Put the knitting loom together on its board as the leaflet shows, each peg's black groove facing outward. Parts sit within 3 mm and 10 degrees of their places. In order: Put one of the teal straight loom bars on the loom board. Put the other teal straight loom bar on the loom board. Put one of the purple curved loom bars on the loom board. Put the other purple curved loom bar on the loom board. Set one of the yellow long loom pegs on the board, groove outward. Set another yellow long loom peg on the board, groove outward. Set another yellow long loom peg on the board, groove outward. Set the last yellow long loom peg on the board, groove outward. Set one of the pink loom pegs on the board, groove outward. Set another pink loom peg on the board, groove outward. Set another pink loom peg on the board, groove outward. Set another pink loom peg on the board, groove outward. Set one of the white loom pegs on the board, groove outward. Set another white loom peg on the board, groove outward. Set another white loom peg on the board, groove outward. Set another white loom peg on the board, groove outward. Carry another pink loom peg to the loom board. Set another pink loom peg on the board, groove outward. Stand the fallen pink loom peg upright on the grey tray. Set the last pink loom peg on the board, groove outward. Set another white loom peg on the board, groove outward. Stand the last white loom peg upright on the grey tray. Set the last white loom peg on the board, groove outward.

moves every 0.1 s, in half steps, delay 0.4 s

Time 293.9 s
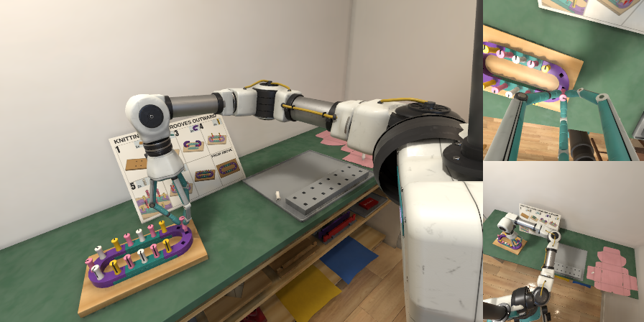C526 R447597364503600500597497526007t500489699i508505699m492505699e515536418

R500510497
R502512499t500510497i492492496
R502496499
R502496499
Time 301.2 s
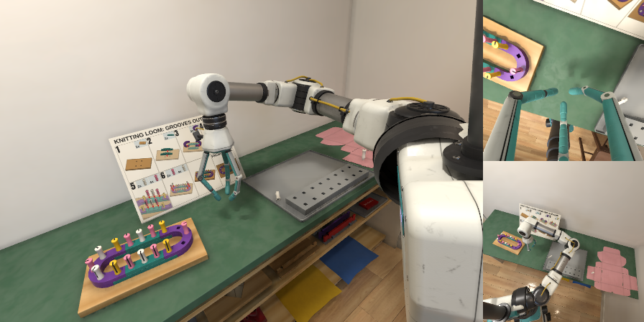C526 R482592384499600495592503538027t500480699i517510700m483510700e557539439

R637498573503488497500
R637498573502488499500
R637498576502488499500
R637496576502488499500
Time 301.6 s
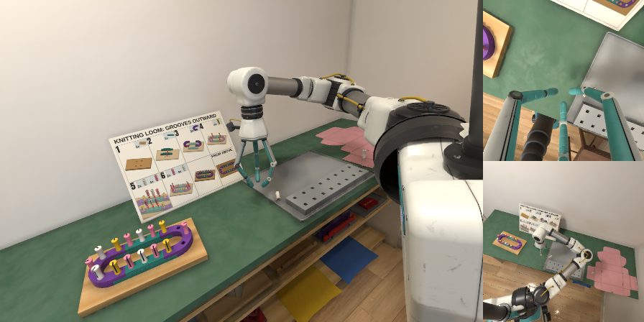C526 R506592398499600496589503545027t500480699i517510700m483510700e587541440

R637496576503488497500e656512421
R637496576503488497500e644518413
R635498574502488499500e630516406
R635500574502488499500e623492397
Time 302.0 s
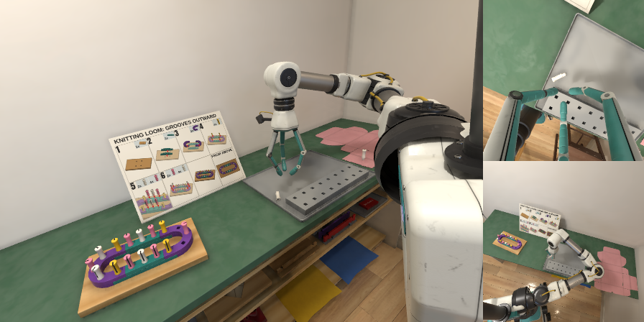C526 R527592410499600497586503550027t500480699i517510700m483510700e610543434

R638500574502488499500e609460390
R638498574503488497500e599432385
R637494576504488499500e577434393
R637492576504486499500e560460410
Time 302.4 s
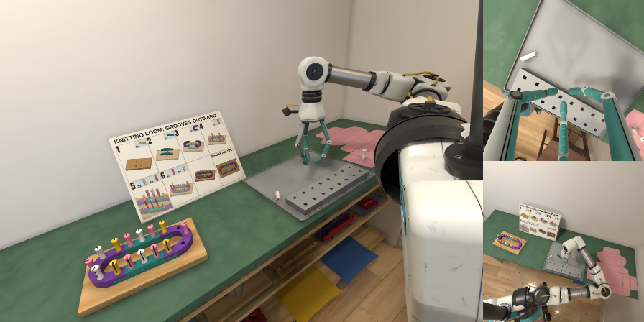C526 R554592425499600497582502557027t500480699i517510700m483510700e641545415

R638494577503486500500e545482426
R638498577503488500500e533500443
R637498576503488500500e525502455
R627502571503488497500e519502466
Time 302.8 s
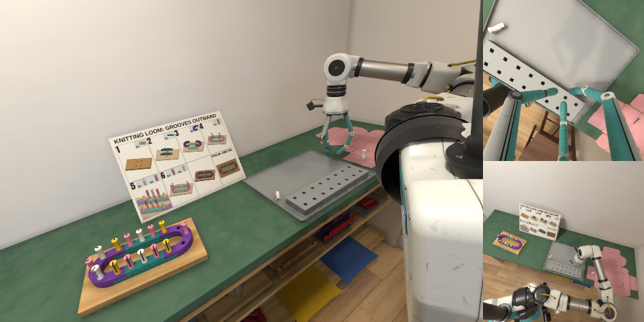C526 R578592439500600498578502563027t500480699i517510700m483510700e656535396

R606514557503490497500e510504481
R579528541e505510491
R545542522502496499500
R519546507
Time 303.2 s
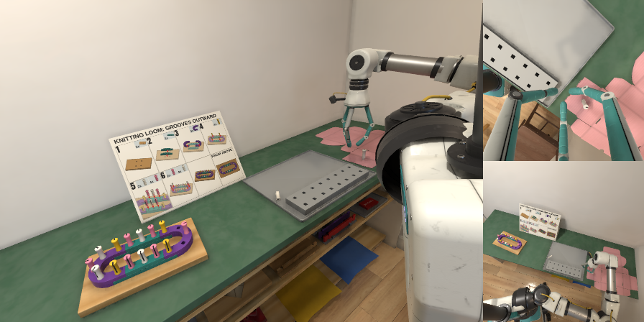C526 R602592453499600499573502569027t500480699i517510700m483510700e662535387

R503532500
hold
hold
hold
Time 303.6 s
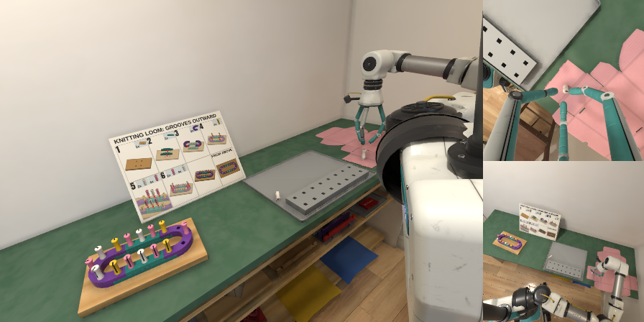C526 R615597460500600499570501571027t500480699i517510700m483510700e663536385

R502512499
R502526499
R502534499
R500532497t500502500i497498500m503498500
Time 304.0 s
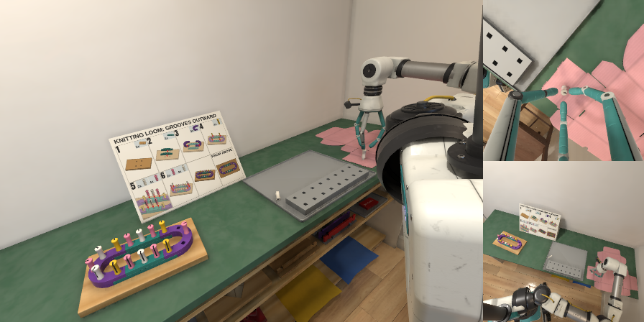C526 R615601460500600500570500572027t500480699i517510700m483510700e663537385

R500522497t500508500i495497500m505497500
Rt500510500
R502504499t500505500i495497500m505497500
Rt500503500i495497500m505497500
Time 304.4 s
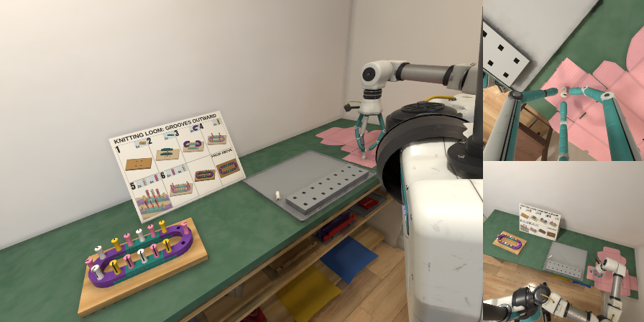C526 R615605460500600500570500572027t500480699i517510700m483510700e663537384

Rt500504499i494496498m506496498
R499500498t500508497i490494495m510494495
Rt500510496i488493494m512493494
Rt500509497i489494495
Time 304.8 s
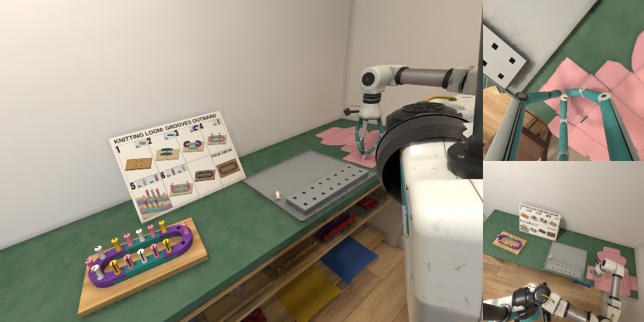C526 R615608460500600500570500572011t500489699i511507700m489506700e663538384

Rm511494496
hold
hold
R494474492e498504504
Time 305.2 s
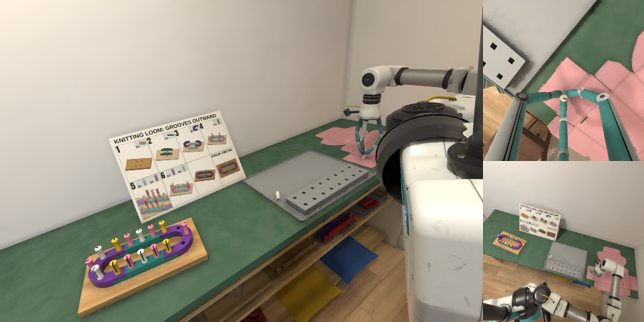C526 R615608460500600500570500572007t500491699i509505699m491505699e663538384

R480452485e496498508
R445442468500496500500e493492514
R407452448500494500500e486494527
R377470434500492500500e480498538
R363482427500492500500e475498547
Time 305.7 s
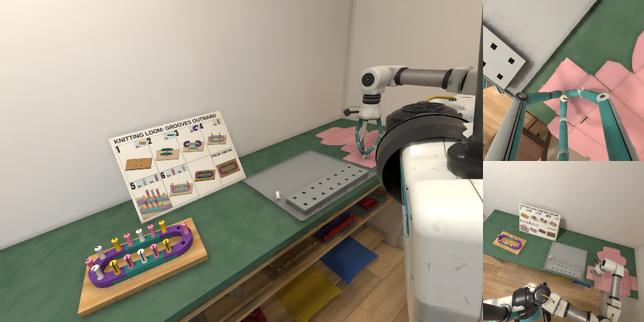C526 R614606460500600500570500572007t500491699i509506699m491505699e663538384

R360490424500490500500e466500560
R359492422500490500500e457502570
R358494421498490501500e446508582
R358494421498492501500e433508591
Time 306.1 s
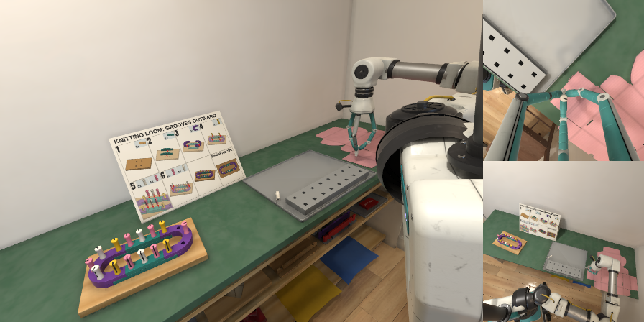C526 R598599452500600500567500574007t500491699i509506699m491505699e661537390

R358494424498492501500e421514598
R359492422498492501500
R359494422498490501500
R359492422498490501500m512495496
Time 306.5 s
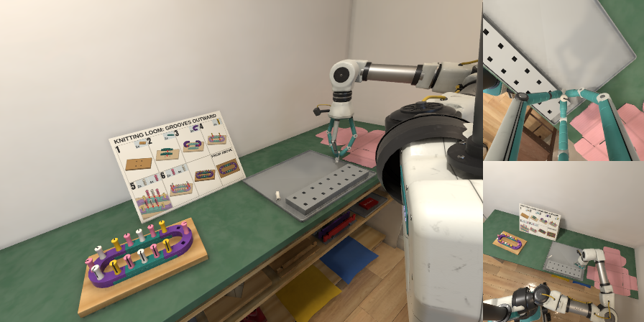C526 R573598439501600500563499578007t500491699i509506699m491505699e652537403

R359494422500490503500
R359492422501492502500
R359494422500492500500
R359492422498492501500e323528560
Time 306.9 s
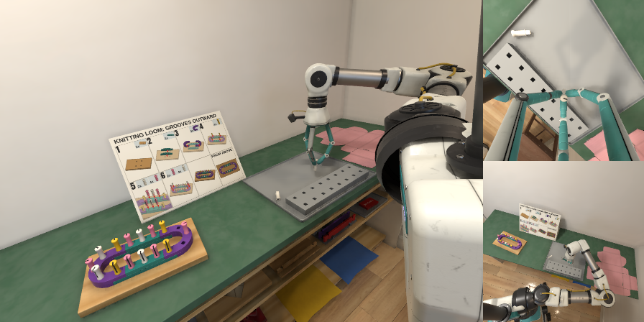C526 R552597428501600500559499580007t500491699i509506699m491505699e638539418

R359492422498490501500e322522543
R359492422500490503500e323516526
R359492422501490502500e324512512
R359494422501492502500e330498497
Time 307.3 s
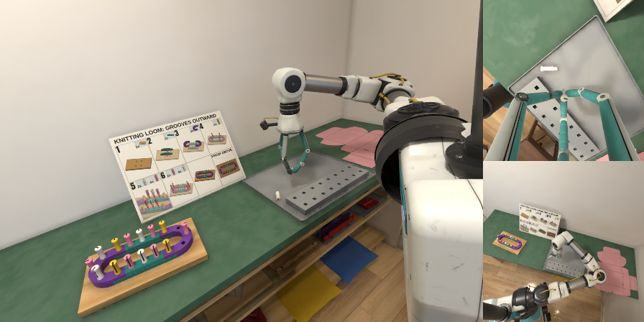C526 R524597413501600500554499584007t500491699i509506699m492506699e602546437

R361492421501492502500e337482483
R359492422500492503500e353462474
R359492422500490503500e357462463
R360492424500490503500e361472452
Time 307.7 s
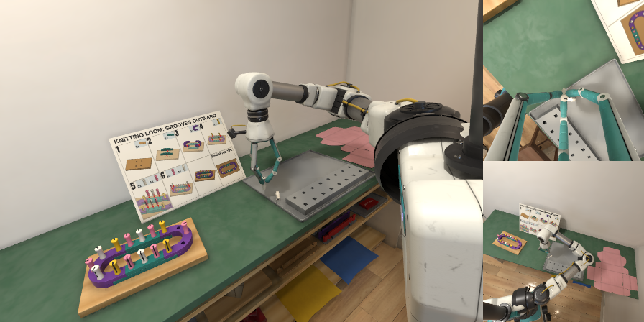C526 R499596400501600500549500587007t500491699i510506699m492506699e569548440

R360494424501490502500e363486443
R360494424500492503500e368490433
R367496426500492503500
R378496433500492503500
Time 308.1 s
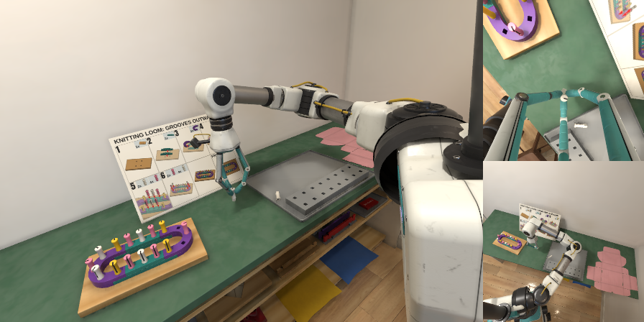C526 R474595387501600500545500589007t500491699i510506699m492505699e542542434

R409506448
R443514467501496502500
R474516485
hold
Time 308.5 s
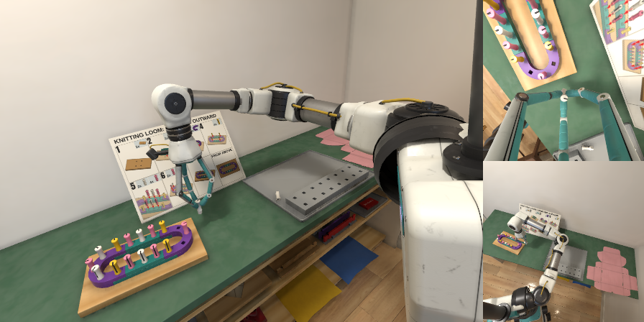C526 R450594375501600500540500592007t500491699i510506699m492505699e519540422

R497500497500500503500
hold
hold
R503498497
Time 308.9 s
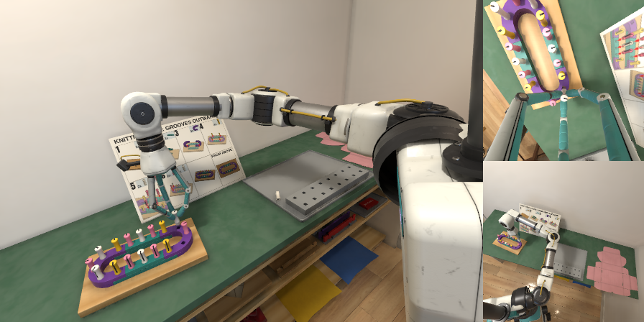C526 R440597370501600500538499593007t500491699i510506699m492505699e513540417

R503502497502500499500
R503508497503500497500
R502512496505500496500
R502512496
R502510496
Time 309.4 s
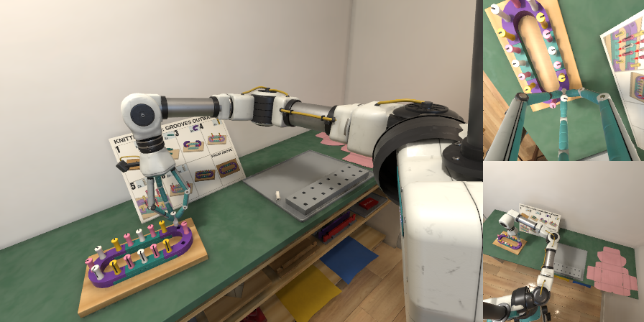C526 R439597370500600500538500593007t500491699i510506699m492505699e513540417

R502510496
R500510497
R500512497
R502510499
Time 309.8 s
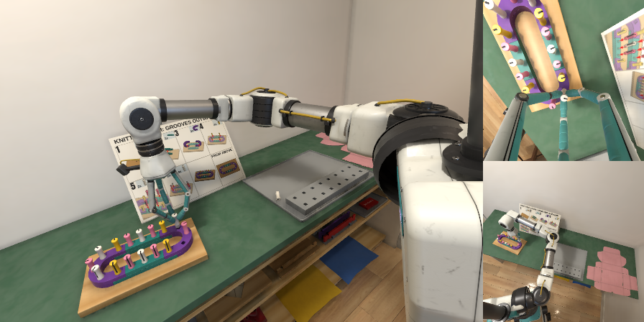C526 R440599370502600502538498592007t500491699i510506699m492505699e512541416

R502508499
hold
hold
Rt500506498i490495497m509496497
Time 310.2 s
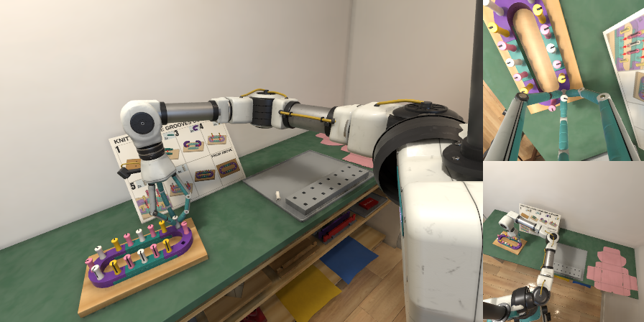C526 R440601369502600502538498592007t500491699i510506699m492505699e512542416

Rt500502499i496498499m504499499
Rt500499500i501500500m499500500
Rt500499500i501500500m499501500
Rt500498500i502501500m498501500
Rt500498500i502501500m498501500
Rt500495500i504502500m496502500
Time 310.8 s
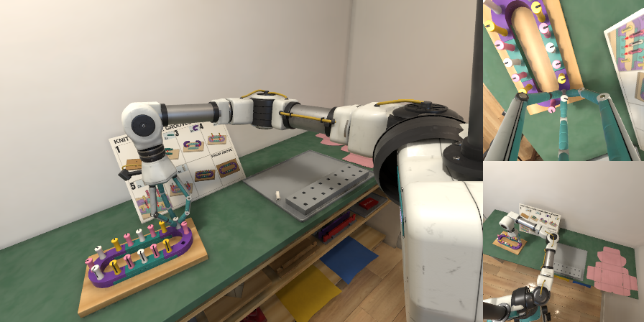C526 R440602370502600502538498592009t500490699i510506699m491506699e512542417

Rt500495500i503501500m496502500
Rt500496501
hold
R502494496
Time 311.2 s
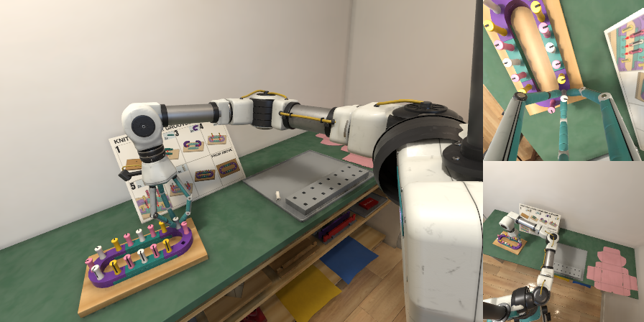C526 R440602370502600502538498592014t500488699i512507699m489507699e512542417

R504476499
R511454501500502500500
R543446516500510500500e536468527
R582454533500520500500e569464551
R619472551501528502500e606474573
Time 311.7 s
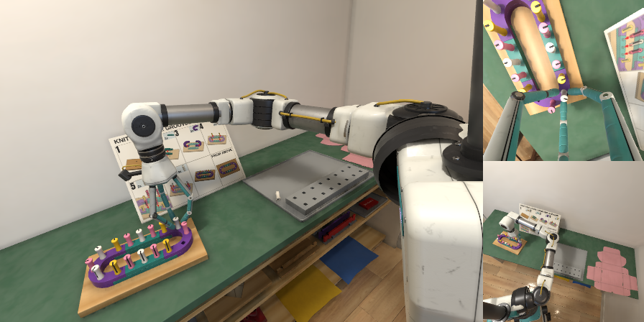C526 R440602370502600502538498592021t500483700i515508699m485509699e512542417

R638486559498532501500e627492579
R646494562498536501500
R649498563499536498500
R649498563499536498500
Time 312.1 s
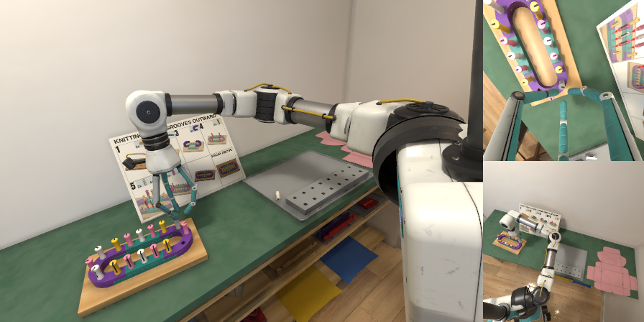C526 R448594373502600502545497589021t500483700i515508699m485509699e522536424

R648498561499536498500
R648498561499536498500
R648498561499536498500
R649498563499536498500
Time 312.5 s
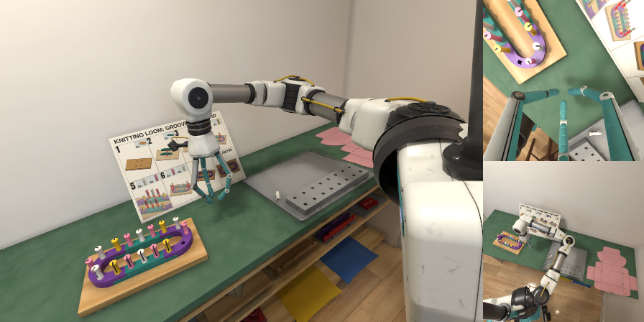C526 R470593383500600501560499580021t500483700i515508699m485509699e541537434

R646502562500536500500
R636516556499534498500
R615534547500528497500
R575552531500520497500
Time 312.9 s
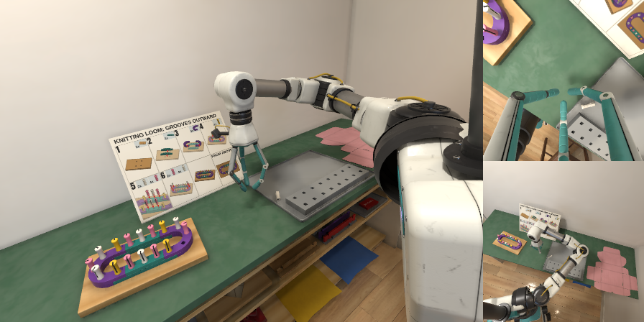C526 R499593396500600500578500563021t500483700i515508699m485509699e577540441

R537558513
R511544501
hold
hold
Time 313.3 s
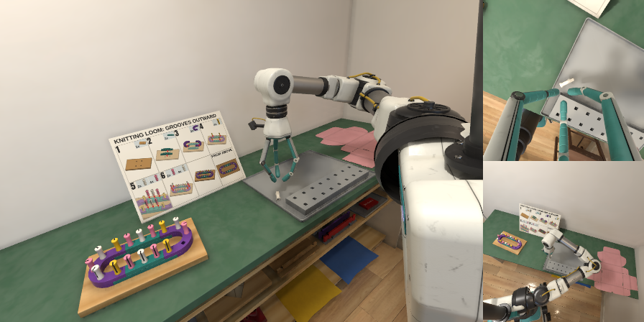C526 R520596405499600500588501548021t500483700i515508699m485509699e600542437

hold
R479508512500498500500
R461518528
R453532534500498500500
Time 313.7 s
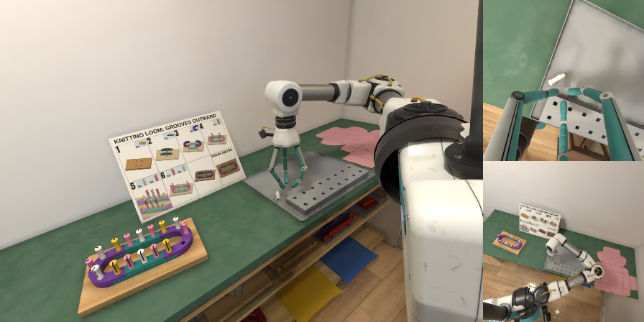C526 R525604407500600500590500544021t500483700i515508699m485509699e608544435

R461540528
R477542516
R490538506
R497524500
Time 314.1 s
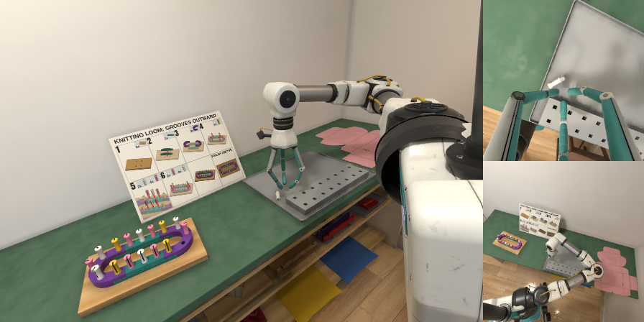C526 R521606410500600500589500545021t500483700i515508699m485509699e604545437

R500510497
hold
Rt500503500i498499500m502498500
Rt500506500i496498500m504497500
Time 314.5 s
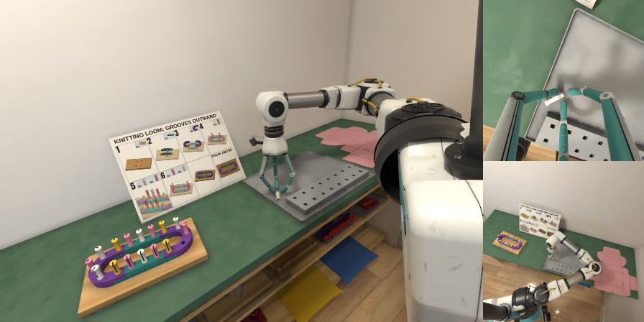C526 R517614413500600500589500545021t500483700i515508699m485509699e602546437

Ri496498500
Rt500505500i496498500m504498500
Rt500502499m502499499
Rt500506497i493497497m507496497
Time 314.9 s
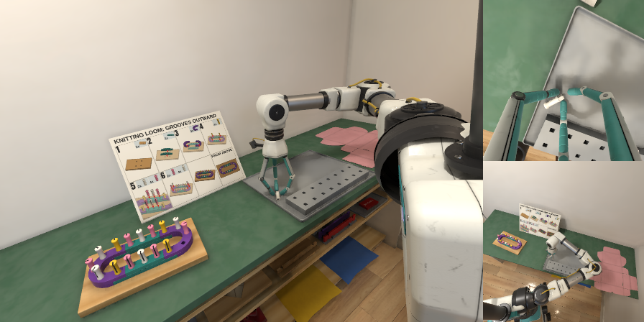C526 R517615413500600500589500545016t500486700i513507699m487507699e602546437

Rt500508497i491495496m510493496
hold
hold
R502496512t500504499i499500500m505494498
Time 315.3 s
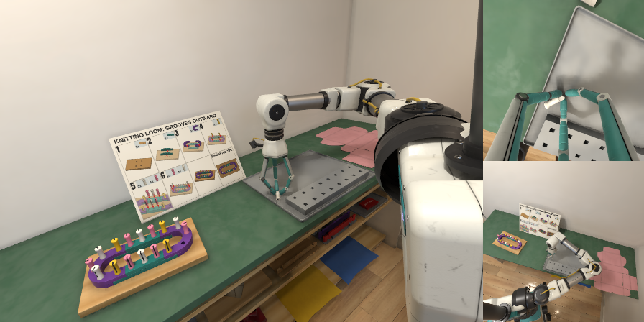C526 R517615413500600500589500545008t500490699i508505699m490506699e602546437

R502494527
R502496537
R503498534
R501500523
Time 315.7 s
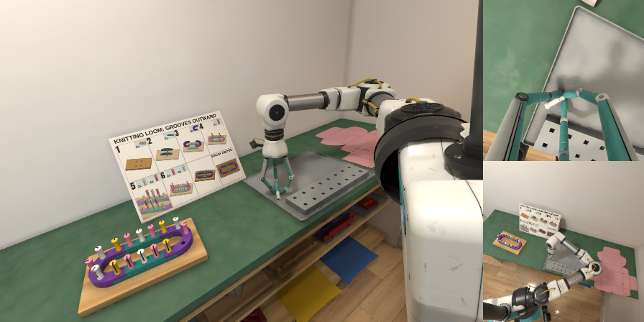C526 R517615413500600500589500545004t500491699i505503697m491506699e602546437

hold
hold
Ri498499499m504493498
hold
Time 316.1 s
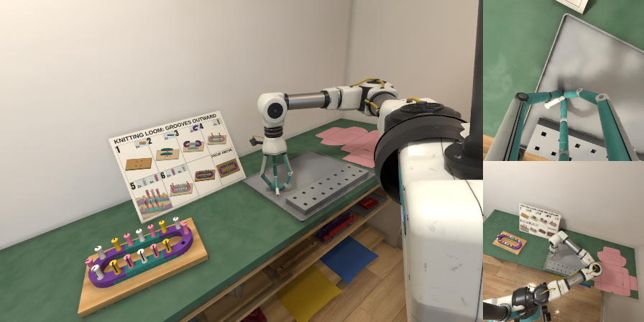C526 R517615420500600500589500545005t500491699i506504698m491506699e604546436

Rt500503499m503495498
Rt500501500i499500500m502499500
Rt500499500i501500500m500501500
Rt500499500i502501500m499501500
